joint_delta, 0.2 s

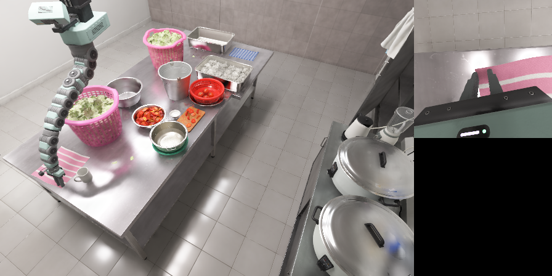R joints 8 24 0 -5 1 -13 -1, 765 -98 796, 23 -3 -97, -14 -99 0, 23. Torso joints 416. Base. Camera 1411 1103 2255, -66 -13 -74, -19 98 0

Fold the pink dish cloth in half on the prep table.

R502498500502501499497490 B500500500
